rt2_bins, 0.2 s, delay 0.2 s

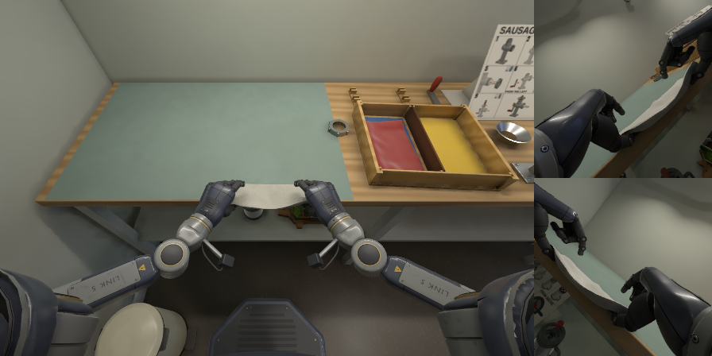R 431 -94 890, 63 32 -71, 63 32 71, 27, tips 15 18 124, 15 75 125, 6 43 74, -10 40 66, -21 39 60. L 429 79 892, 63 -32 -71, -63 33 -71, 25, tips 15 -19 125, 15 -75 126, 6 -44 74, -10 -40 66, -21 -39 60. Base. Head 0 55. Camera 104 0 1433, 57 0 -82, 0 -100 0

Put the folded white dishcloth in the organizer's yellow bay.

0 126 127 126 128 128 128 221 128 133 128 128 124 128 128 128 128 128 128 128 128 128 128 126 129 126 128 128 128 216 128 131 129 127 127 129 128 128 129 128 128 129 129 128 129 128 128 128 128 128
